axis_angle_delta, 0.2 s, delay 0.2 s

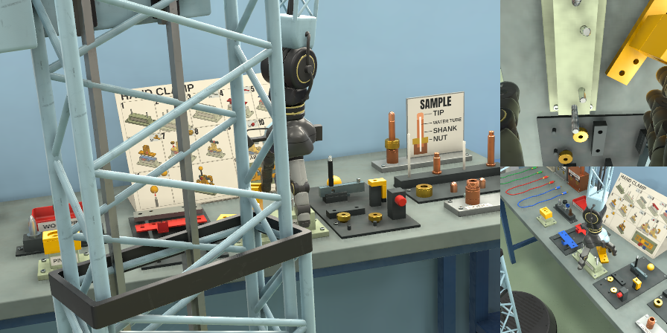R 255 -459 69, 9 -3 -100, 91 -39 10, 152, tips 0 -89 178, 30 90 178, 0 87 180, -30 90 178. Camera -951 478 585, 79 -55 -28, -59 -81 -7

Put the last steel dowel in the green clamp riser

position: 1.2 0.6 5.0; rotation: 0.00 -0.12 0.99 0.2; gripper: 13.8; thumb: 0.0 0.8 -0.2; index: 0.0 -1.1 0.0; middle: 0.0 -0.9 -0.1; ring: 0.0 -1.2 0.0
